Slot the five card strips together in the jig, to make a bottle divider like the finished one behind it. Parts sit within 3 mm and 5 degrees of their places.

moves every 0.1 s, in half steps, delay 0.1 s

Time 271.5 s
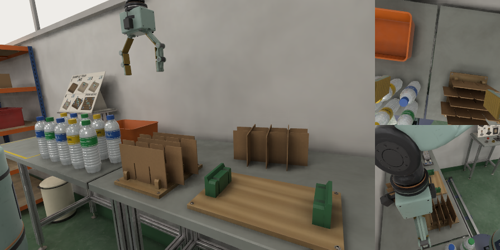C512 R453488478500600500584500446176e377341418

hold
R502502496500504500500
R506502488500510500500
R510504478500520500500
R515506468500528500500
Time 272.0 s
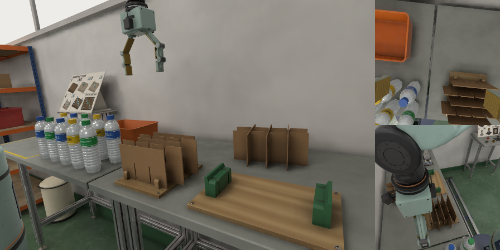C512 R453489476500600500582500442176e377341418

R519508466500532500500
R521506466500532500500
R521506466500532500500
R519506466498532500500
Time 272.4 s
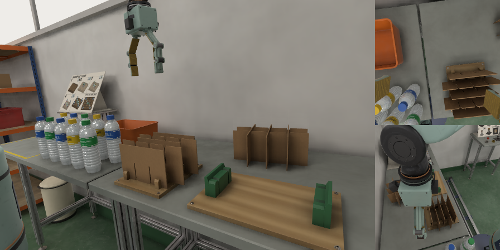C512 R457490470500600501566501425176e379341416

R519508466498532498500
R519508466498532498500
R517506464498532498500
R519506464498532500500
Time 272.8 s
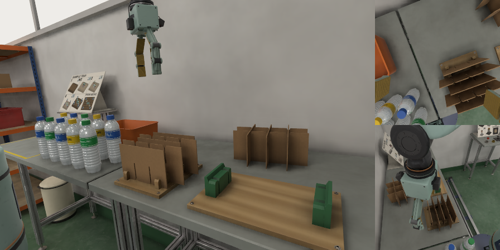C512 R460492463500600501546501411176e381341414

R519506466498532500500
R519508464498532500500
R519508466498532498500
R519508466498532498500
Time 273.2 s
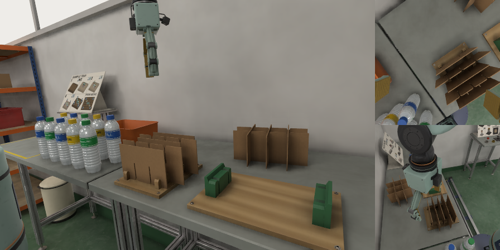C512 R463493457499600500524501403176e383341411

R517506470498528500500
R513506476500520500500
R506504486500512498500
hold
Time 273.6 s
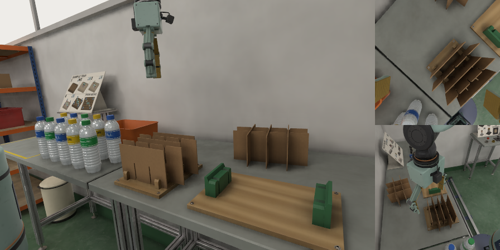C512 R466494452500600501505501400176e385342410

hold
R502500500498500500500
hold
R500500500
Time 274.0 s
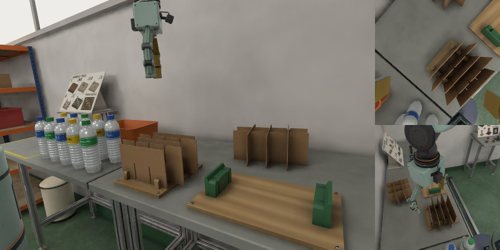C512 R466495451500600500504500400176e385342409

R500502496500502500500
R504504492500508500500
R508510486500516500500
R510514482500524500500
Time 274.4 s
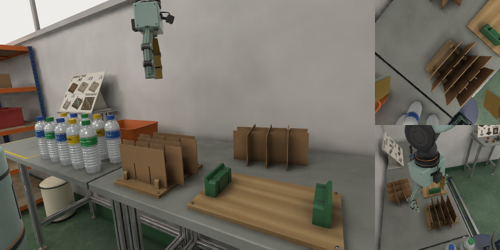C512 R467495450500600500500500400176e385342409

R510516478500528500500
R512518478500528500500
R510518478500528500500
R510518478498526498500
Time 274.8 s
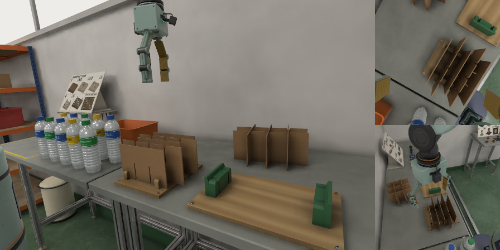C512 R469499447500600501480500402176e388343409

R511518476498526498500
R511518476498526500500
R513520476500528500500
R512518478500528500500
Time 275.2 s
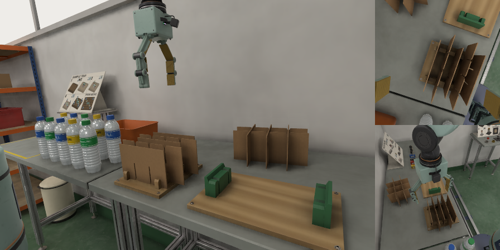C512 R471503443500600500461500408176e391344408

R510514482500524498500
R508510486498518498500
R504506490498510498500
hold
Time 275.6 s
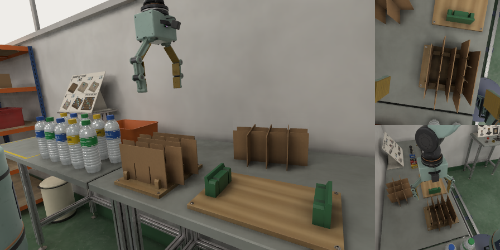C512 R473505440500600500447500415176e394344407

hold
R500500502500500500500
hold
R500500500500500500489
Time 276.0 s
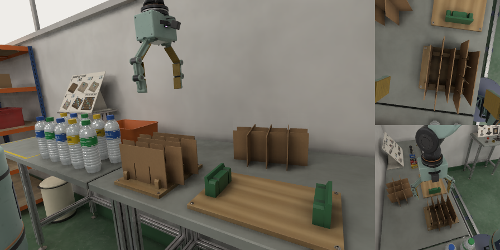C512 R474506440500600500446500416176e394345407

R500504500
R500512500500500500470
R500524500
R498534498500500500466
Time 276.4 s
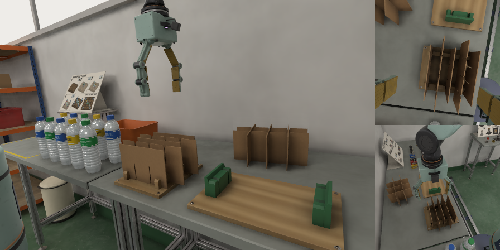C512 R474507440500600500446500416149e395345407

R498538498
R498538498500500500466
R500536498
R500536498500498500467
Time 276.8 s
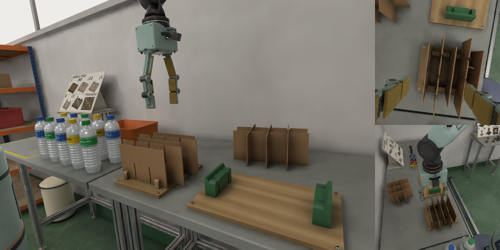C512 R473515439500600500446500416106e400347409

R500538498
R498536498500500498466
R500538498
R498536500500500500467
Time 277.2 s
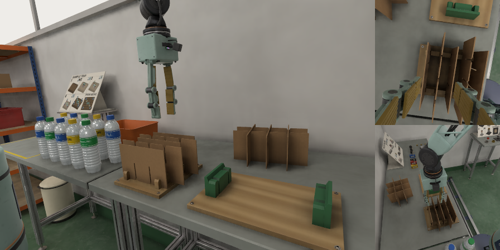C512 R473523439500600500447500415063e405350411

R500536500
R496536498500500500478
R498532496
R498524498
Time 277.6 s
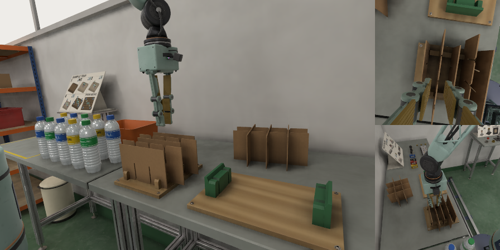C512 R473531439499600500447499415027e410353413

R500514500
hold
hold
hold
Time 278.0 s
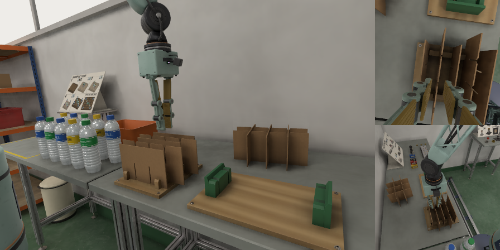C512 R473533438500600500447500415026e413354414

R498506498
R498516498500500500496
R500526498
R500534500500500500493
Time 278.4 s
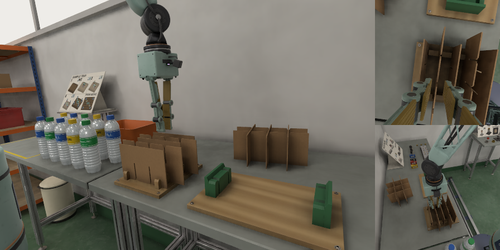C512 R473535438500600500447500415026e414355414

R500536500
R500536502
R500536502
R498534500500498498497
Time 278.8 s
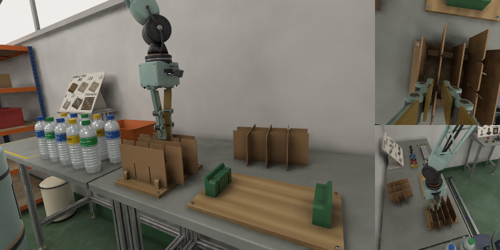C512 R473543438499600500447499415019e419358416

R500528500
R500520500
R500510500
hold
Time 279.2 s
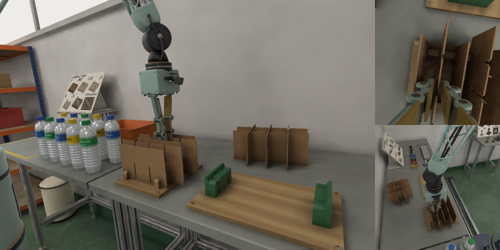C512 R473549438500600500447500415016e424362418

hold
hold
R500500500500500500484
hold
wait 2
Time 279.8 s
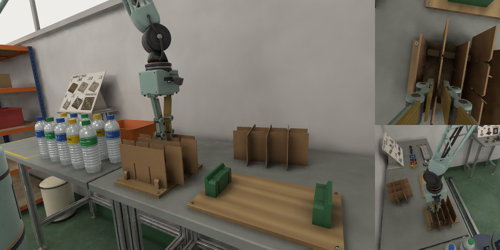C512 R473549438500600500447500415015e424362418

hold
hold
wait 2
R498492500
R498482500
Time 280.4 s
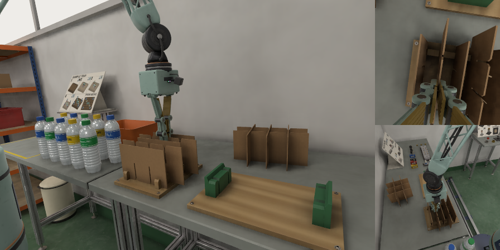C512 R472549438500600500447500415002e424362418

R498470500
R500462500
R502460500
R502462500
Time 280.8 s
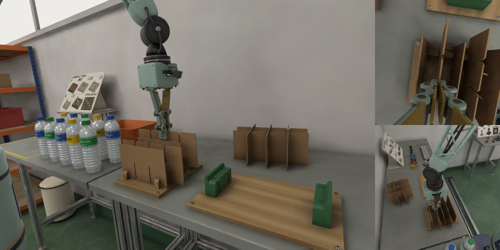C512 R472542438501600500447500415002e419358416

R502468500
R502472498
R514462490
R526450481
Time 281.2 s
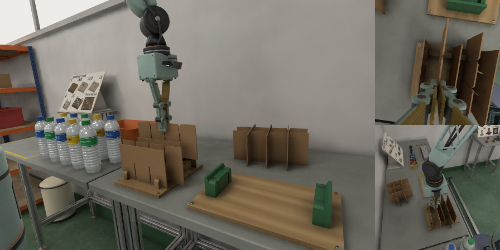C512 R473535438501600500447500415002e414355414

R539454469
R551472461
R559488455
R561496453
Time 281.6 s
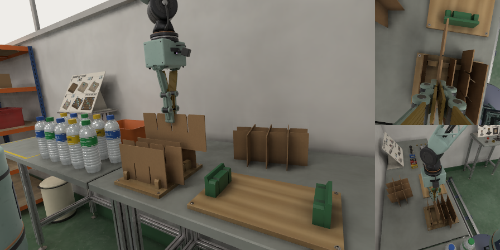C512 R482527431500600500447500415002e412353409

R563502453
R563504453
R561502453
R559500451
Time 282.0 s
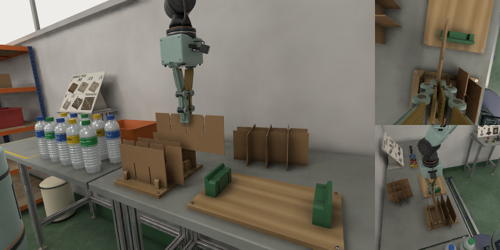C512 R495527422499600501447500415002e420357404

R561500453
R563498453
R561498453
R561498453
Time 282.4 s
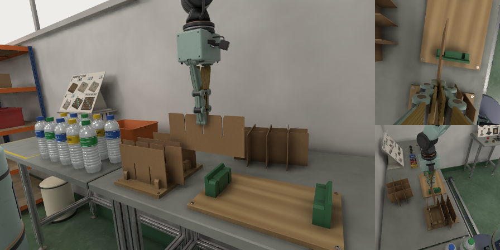C512 R508527412499600500448500415002e427361399

R561500453
R561502455
R561502453
R559502455
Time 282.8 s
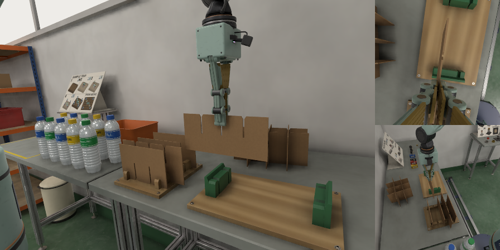C512 R520526403499600500448500415002e435366394

R539502471
R514500490
R500498500498502496500
R498498500
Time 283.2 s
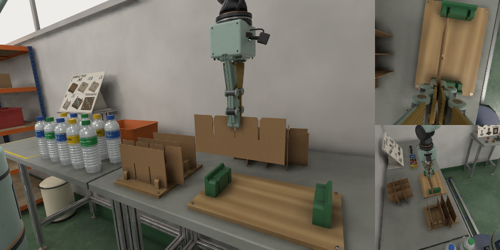C512 R527526398500600500447500415002e439369391

R502502498500500500500
R520504486
R541504471
R551506463
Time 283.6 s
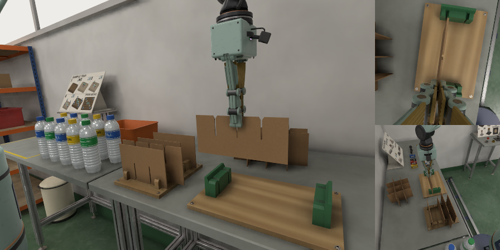C512 R530527396500600500447500415002e440370391

R551506463
R551506463
R551506463
R539512471
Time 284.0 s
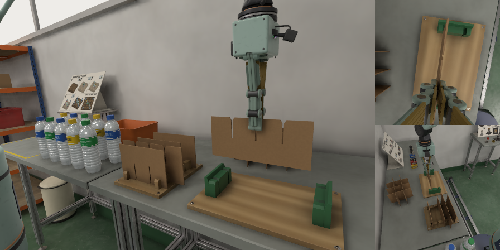C512 R541528388499600500447500415002e448376387

R524518483
R512520492
R504518498
R500510500
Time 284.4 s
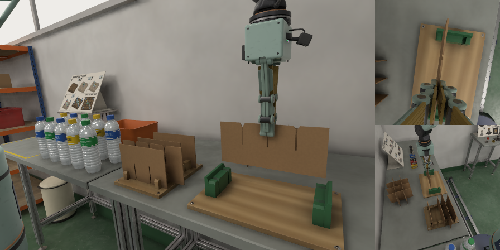C512 R546532385500600500447500415002e452381384

hold
hold
R500508500
R500518500
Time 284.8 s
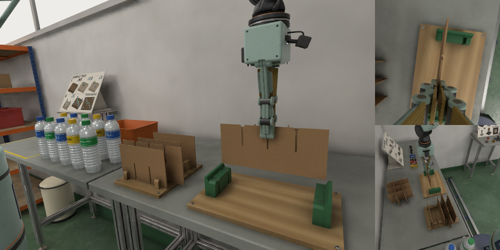C512 R545532385500600500447500415002e453381385

R500522500
R500520502
R500518502
R500520502
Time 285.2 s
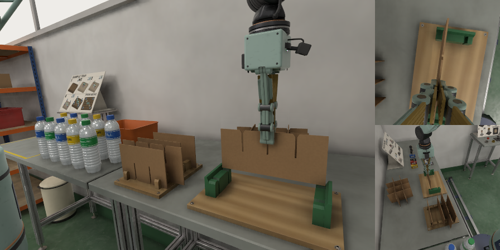C512 R545537385500600500447500415002e454383385

R500518500
R502518500
R500522500
R500528500
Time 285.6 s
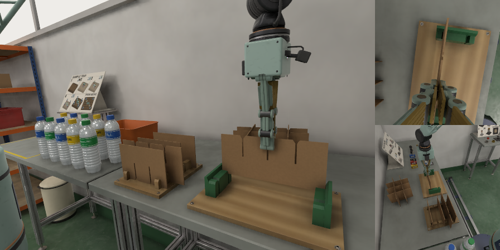C512 R546541385500600500447500415002e456385385

R500532500
R500532500
R500526500
R500516500
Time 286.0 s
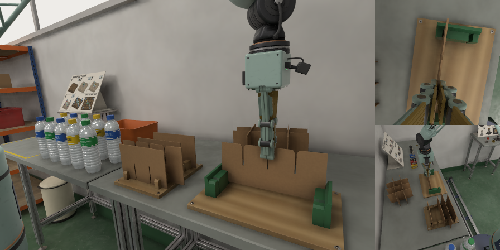C512 R546547385500600500447500415002e459388385

R500506500
hold
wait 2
R500500500500500500514
hold
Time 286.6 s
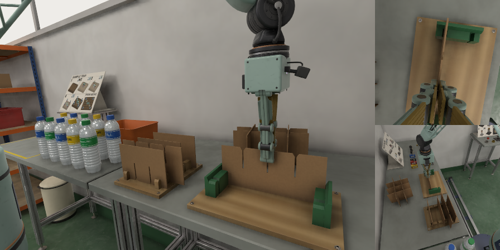C512 R546549385500600500447500415002e460389385

hold
hold
hold
hold
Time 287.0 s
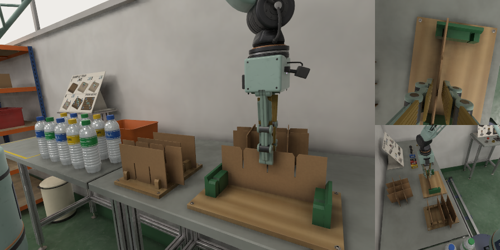C512 R545549385500600500447500415020e460389385

R500488500
R500468498
R500450496
R500448496
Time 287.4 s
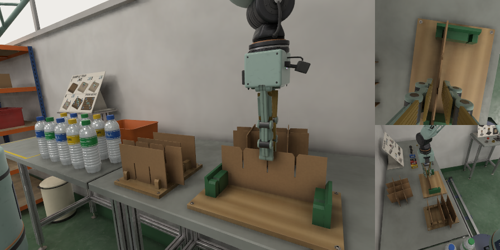C512 R546544385501600500447500415020e458387385

R500462498
R500482500
hold
hold
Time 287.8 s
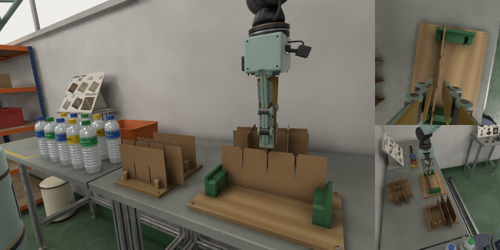C512 R545538385500600500447500415020e455383384

hold
R480482510
R456468519
R431470530
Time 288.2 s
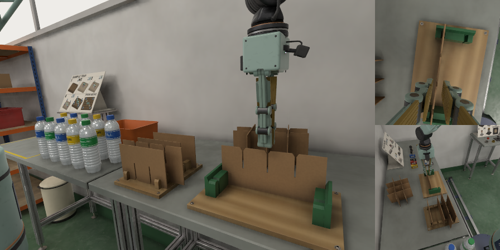C512 R541535386500600500447500415020e451380385

R423488536
R417500542
R413498540
R413498538
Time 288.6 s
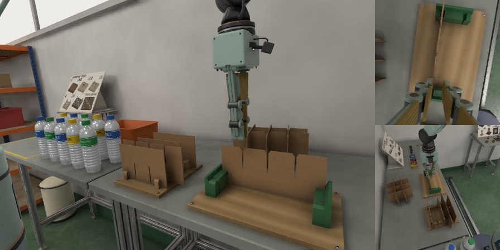C512 R527533393502600500447501415020e443372389

R415502540
R413502540
R413500540
R411498538
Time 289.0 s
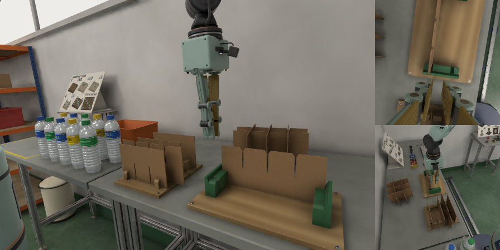C512 R509534401502600499447501415020e433364393

R411498536
R411498536
R411500534
R407498538
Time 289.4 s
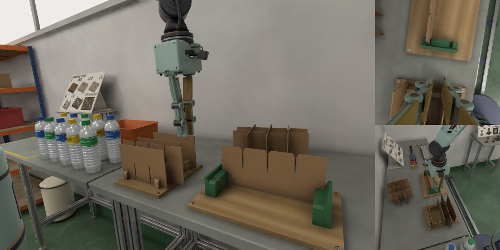C512 R490533409502600499447501415020e422357397

R407498538
R409500540
R415504536
R429512530
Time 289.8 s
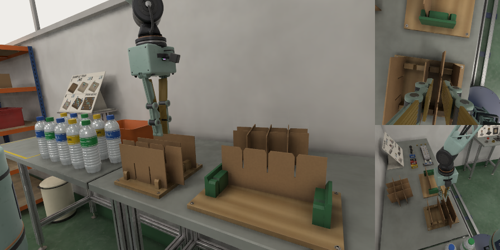C512 R471533416502600499447501415020e411351401

R447520525
R468532515
R486540508502500504497
R498538502
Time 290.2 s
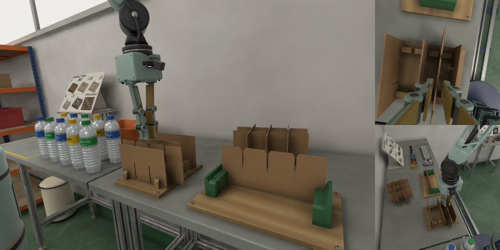C512 R461538421501600499447500415020e409351405

R502534500502500502496
R500530498
R500530498
R500526500
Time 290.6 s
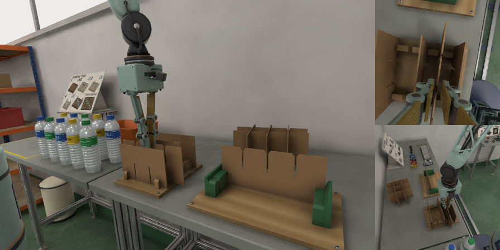C512 R461545420500600500447500415016e416355407

R500518500
R500510500
hold
hold
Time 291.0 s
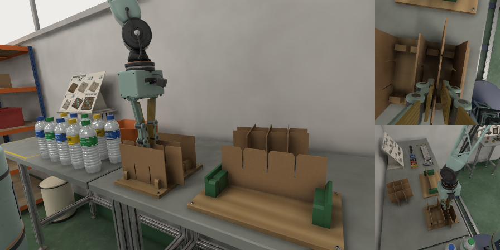C512 R461549420500600500447500415016e420357407

hold
R502500502500500500496
R504500502500500500484
hold
hold
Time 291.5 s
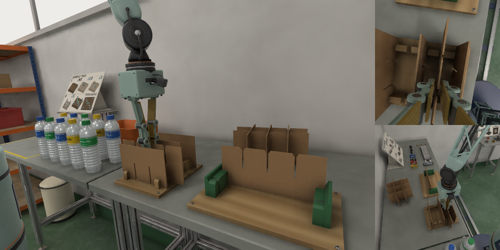C512 R461549421500600500447500415008e420357408

hold
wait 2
R500492502
R500482502
R500468500
